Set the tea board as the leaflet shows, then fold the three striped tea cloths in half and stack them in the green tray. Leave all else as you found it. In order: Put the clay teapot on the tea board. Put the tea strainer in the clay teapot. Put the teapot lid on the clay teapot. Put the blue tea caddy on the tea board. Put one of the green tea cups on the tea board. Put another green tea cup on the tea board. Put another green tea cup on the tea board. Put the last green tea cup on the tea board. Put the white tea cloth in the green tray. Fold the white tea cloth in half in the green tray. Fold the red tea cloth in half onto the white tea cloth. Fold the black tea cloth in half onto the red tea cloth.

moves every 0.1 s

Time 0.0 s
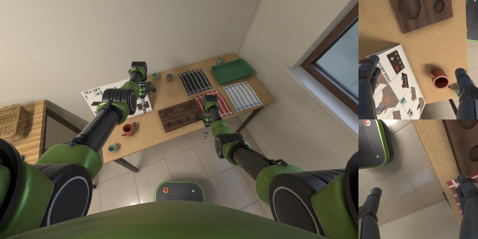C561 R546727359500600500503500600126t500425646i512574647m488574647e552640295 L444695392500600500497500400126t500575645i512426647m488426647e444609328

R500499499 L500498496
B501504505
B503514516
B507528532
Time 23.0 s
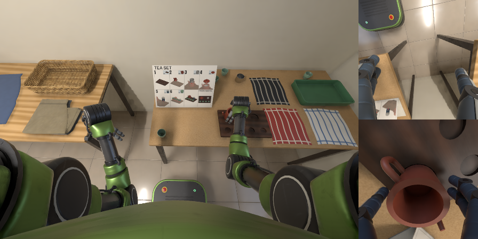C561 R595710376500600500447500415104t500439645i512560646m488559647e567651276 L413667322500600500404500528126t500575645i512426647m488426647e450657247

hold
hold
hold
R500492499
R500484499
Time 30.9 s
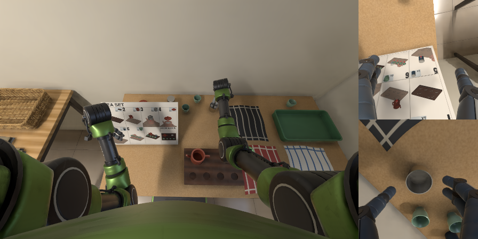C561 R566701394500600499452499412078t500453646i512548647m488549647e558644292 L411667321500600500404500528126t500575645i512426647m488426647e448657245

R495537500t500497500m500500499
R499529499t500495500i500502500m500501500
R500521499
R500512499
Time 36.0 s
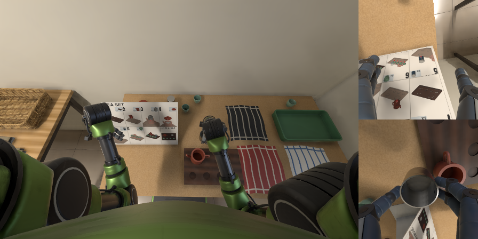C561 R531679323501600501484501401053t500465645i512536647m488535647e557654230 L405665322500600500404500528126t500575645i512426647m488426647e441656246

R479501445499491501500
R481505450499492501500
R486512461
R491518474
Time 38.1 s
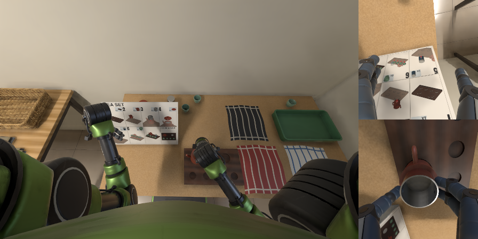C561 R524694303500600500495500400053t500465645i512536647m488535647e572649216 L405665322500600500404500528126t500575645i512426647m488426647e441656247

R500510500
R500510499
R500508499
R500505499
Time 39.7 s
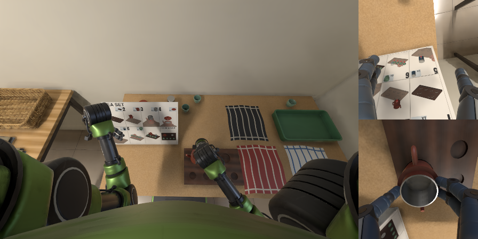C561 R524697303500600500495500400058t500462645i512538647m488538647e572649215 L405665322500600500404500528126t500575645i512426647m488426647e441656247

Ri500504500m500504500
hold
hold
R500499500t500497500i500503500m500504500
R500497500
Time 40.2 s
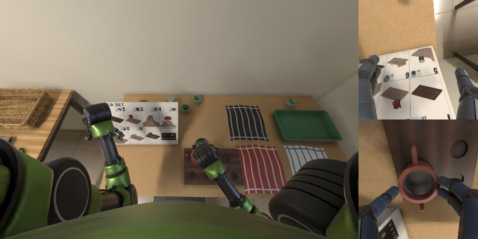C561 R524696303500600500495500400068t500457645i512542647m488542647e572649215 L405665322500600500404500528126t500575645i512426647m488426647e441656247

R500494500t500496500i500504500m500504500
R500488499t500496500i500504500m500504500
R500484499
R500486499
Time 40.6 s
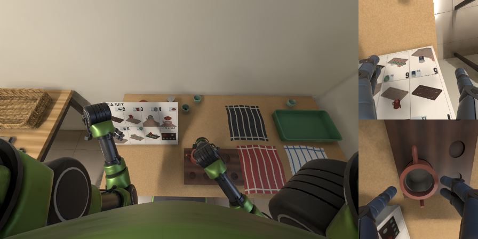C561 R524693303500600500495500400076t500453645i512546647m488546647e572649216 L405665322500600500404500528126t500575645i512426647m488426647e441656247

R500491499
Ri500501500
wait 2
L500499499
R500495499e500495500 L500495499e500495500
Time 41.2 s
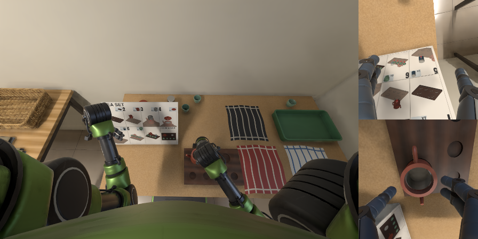C561 R524691303500600500495500400077t500452645i512547647m488547647e572649216 L405665322500600500404500528126t500575645i512426647m488426647e441656247

R500487499e500487500 L500486499e500487500
R500477499e500479501 L500476499e500479501
R500469499e499474501 L500469499e499474503
R500467499e499473501 L500467499e499472503
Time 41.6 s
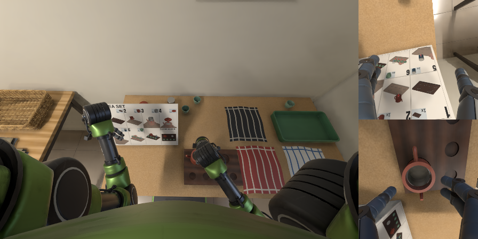C560 R531690302500600500496500400077t500452645i512547647m488547647e580649215 L412664319500600500404500527126t500575645i512426647m488426647e449655244

R500468500e499472501 L500469499e499472502
R500471500e500472500 L500471499e500472500
R501476499e500472499 L500476499e501472497
R501484499e501478499 L501484499e501478496
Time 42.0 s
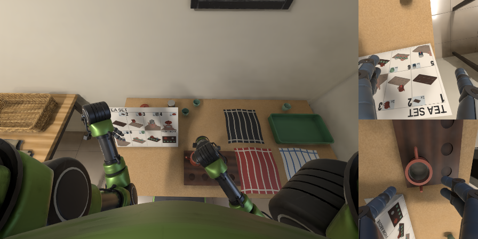C561 R529691302500600500495500400077t500452645i512547647m488547647e577650215 L410665320500600500404500528126t500575645i512426647m488426647e446657246

hold
R500498499
L500499499
hold
hold
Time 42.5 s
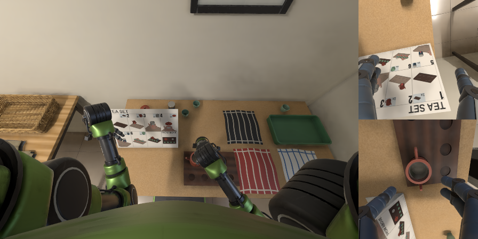C561 R528690304500600500495500400077t500452645i512547647m488547647e576648216 L409664322500600500404500528126t500575645i512426647m488426647e445654247

R504496503500502500500 L499498502t500499500i500501500m500501500
R508493508500504500500 L498496505500499500500t500497500i500503500m500503500
R515488517500508500500 L496494509500497500500t500493503i500505502m500505502
R521484524500510500500 L494492513500496500500t500497500i500503500m500503500
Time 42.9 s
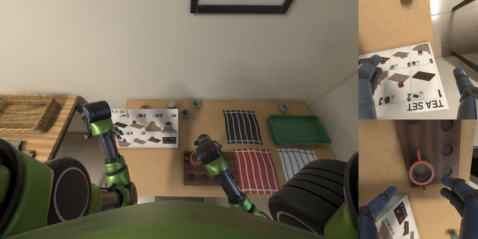C561 R530688307500600500489500401077t500452645i512547647m488547647e573648217 L408663324500600500404500527124t500571647i512429647m488429647e445654249

R528481529500512500500 L492491517500495500500t500495501i500504501m500504501
R535480531500514500500 L491489520500495500500t500486503i500511503m500511503
R541482530500516499500 L490489522500495500500t500498499i500503499m500503499
R545485527500517499500 L489489522500495500500t500501498
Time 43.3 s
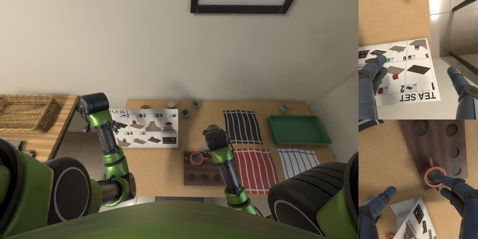C560 R542683318499600500475499403077t500452645i512547647m488547647e566652222 L406661330500600500402500520110t500563648i512437648m488437648e444655257

R549488523500519499500 L489491522500495500500t500503497i500498498m500498498
R552490520501520499500 L488492522500494500500t500499499i500502499m500502499
R553492518501520499500 L488494522500493501500t500496500i500504500m500504500
R554494516501520499500 L488495523500492501500t500496500
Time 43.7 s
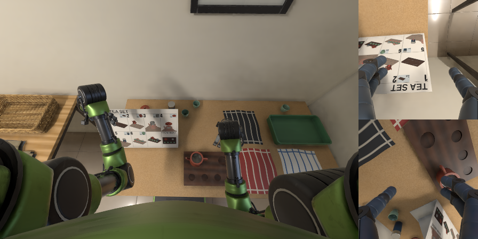C561 R558680325499600500455500411077t500452645i512547647m488547647e559654227 L401659337500600500401500513108t500563646i512438647m488438647e440653267

R554495515500519499500 L488496523500491501500t500496500i500504500m500504500
R555496513500519499500 L488497523501491500500t500496500i500508500m500508500
R556496511500519499500 L487497523501490500500t500496500i500504500m500504500
R557496508500519499500 L487498523501491500500t500492500i500504500m500504500
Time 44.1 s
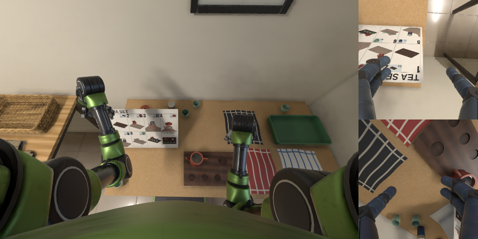C561 R576679330499600500437500422077t500452645i512547647m488547647e556655235 L397658345500600500400500503097t500558646i512444647m488444647e437651275

R557496503500519499500 L486498523500491500500t500496500i500504500m500504500
R557497500500519499500 L486499522500491500500t500493500i500508500m500508500
R557498496500520499500 L486499522500491500500t500496500i500504500m500504500
R556498492500520499500 L487499522500491500500t500493500i500507500m500507500
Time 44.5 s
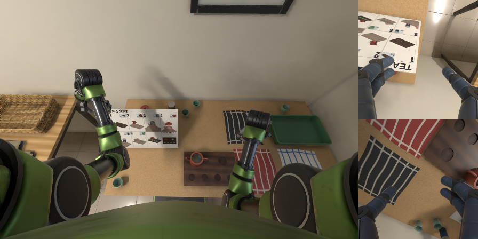C561 R594678330499600500422499438077t500452645i512547647m488547647e556655242 L393658352500600500400500493084t500551646i512450647m488450647e434647283

R556498489500519499500 L487499523501492500500t500496500i500504500m500504500
R555499486500519499500 L487499522501492500500t500496500i500504500m500504500
R553500486500518499500 L487499521501492501500t500496500i500504500m500504500
R549500485500517500500 L488499520500492501500t500496500i500504500m500504500
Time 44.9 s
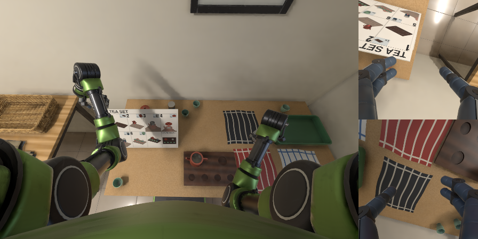C561 R610676323500600500410500456077t500452645i512547647m488547647e555653245 L386656358500600500401500484074t500546646i512455647m488455647e429641288

R543499487500514500500 L489498517500493501500t500496500i500504500m500504500
R536499489500512499500 L491499514500495500500t500496500i500505500m500505500
R527499492500509499500 L494499510500496500500t500495500i500505500m500505500
R519500493500507499500 L496499507i500503500m500503500
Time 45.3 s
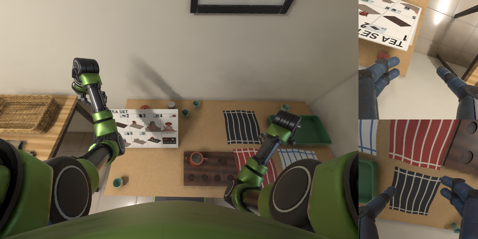C561 R621676320500600500405500469077t500452645i512547647m488547647e558653249 L383656363500600500402500478063t500541646i512460647m488460647e426638293

R511499495 L497499504501498500500t500486498i500510499m500510499
Lt500495499i500504499m500504499
Lt500502500i500499500m500499500
L500499499500500500500i500496500m500496500
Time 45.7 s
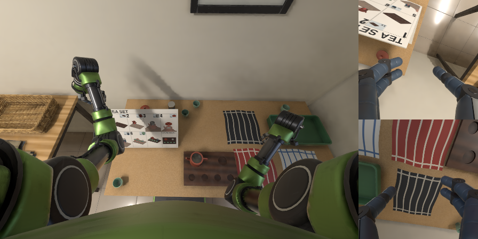C561 R623675319500600500404500471077t500452645i512547647m488547647e559653249 L383656364500600500403500477055t500536645i512464646m488464646e426637294

hold
Li500499500m500499500
B500500496
B501501484
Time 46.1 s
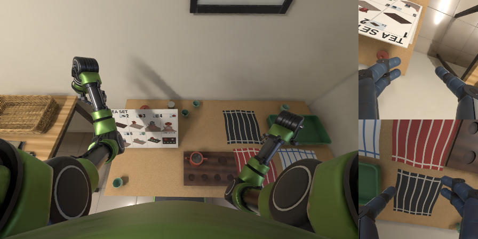C561 R623675319500600500404500471077t500452645i512547647m488547647e559653249 L383656364500600500403500478060t500539646i512462646m488462646e426637294

B502503466
B503505450
B504506439
B504506432
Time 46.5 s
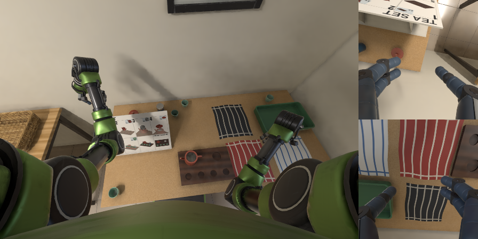C561 R625680316500600500404500474077t500452645i512547647m488547647e559657250 L386660368500600500402500480060t500539646i512462646m488462646e426641295

B504506431
B504506436
B504505446
B502503460
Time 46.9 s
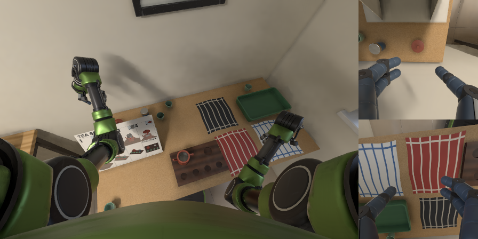C561 R626675315500600500404500472077t500452645i512547647m488547647e560652247 L386655364500600500402500479060t500539646i512462646m488462646e427637292

B501502478
hold
hold
hold
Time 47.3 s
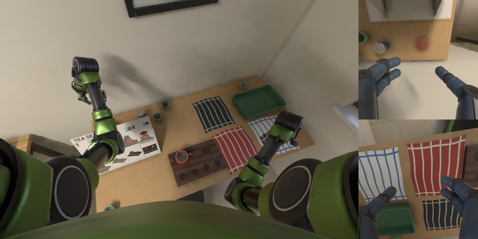C561 R624675317500600500404500471077t500452645i512547647m488547647e560652247 L384655362500600500403500477060t500539646i512462646m488462646e427637292

hold
hold
L499505499i500501500m500501500
L497512500500499500500i500501500m500501500
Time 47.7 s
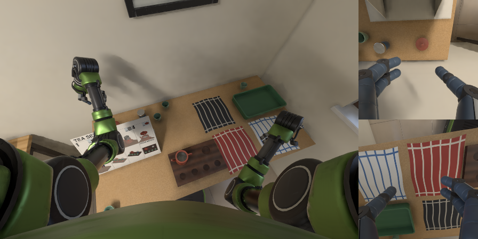C561 R624675317500600500404500471077t500452645i512547647m488547647e560652247 L384656362500600500403500477060t500539646i512462646m488462646e427637292

L494524500500497500500t500495499i500504500m500504500
L492534501500496500500t500497500i500503500m500503500
L490543501500495500500t500494500i500505500m500505500
L489549502500495500500t500487498i500510499m500510499
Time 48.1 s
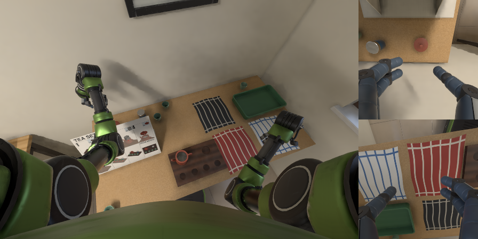C561 R624675317500600500404500471077t500452645i512547647m488547647e561652247 L381667363500600500404500473051t500534645i512466646m488466646e427638291

L490553502500495500500t500497500i500502500m500502500
L491555502501495500500t500502500
L494556501501494500500t500505501i500498500
L496555500501494500500m500500501
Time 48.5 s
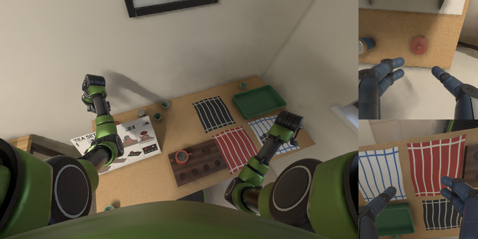C561 R624675317500600500404500471077t500452645i512547647m488547647e561652247 L379685363500600500405500467047t500532645i512468646m488468646e427638289

L499555499501494501500m500501500
L500555499501495501500m500501500
L500553498500495501500t500496499i500503500m500503499
L500549499500495500500t500499500i500501500m500501500
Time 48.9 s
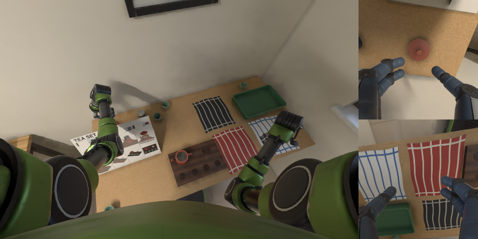C561 R624675317500600500404500471077t500452645i512547647m488547647e561652247 L378703363500600500408500462045t500531645i512469646m488470646e426638290

L500542499500496500500t500496500i500503500m500503500
L500535499501497500500t500501500i500500501m500500501
L500526499501498500500t500501500
L501519498501498500500i500499500m500499500
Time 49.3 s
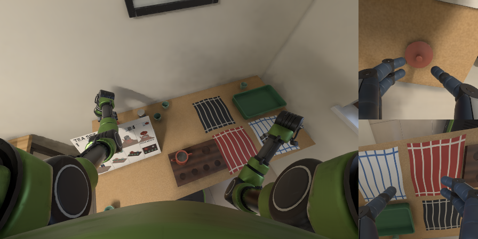C561 R625675317500600500404500471077t500452645i512547647m488547647e561652247 L378715363500600500409500458044t500531645i512470647m488470647e425635293

L501510499
hold
L500501499
hold
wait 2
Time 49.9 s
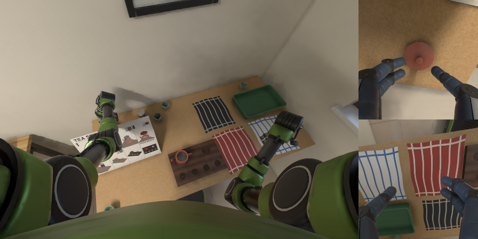C561 R624675317500600500404500471077t500452645i512547647m488547647e561652247 L378717363500600500409500458045t500531645i512470646m488470647e425635294

hold
L500502499m500501500
L500505499t500496500i500503500m500504500
L500511499t500498500i500502500m500502500
L500516499500501500500t500494499i500505499m500505499
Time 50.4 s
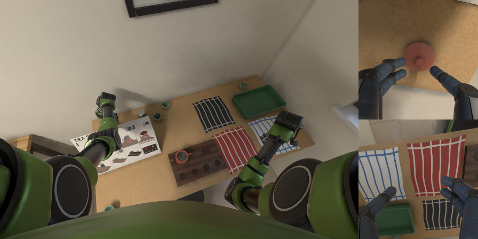C561 R624675317500600500404500471077t500452645i512547647m488547647e561652247 L378719363500600500409500458040t500529645i512471646m488472647e424634295

L499520498t500499500i500502500m500501500
L499520498t500495499i500504499m500504499
L499519498t500501501i500499501m500500501
L500516499500501500500t500497500i500502500m500503500
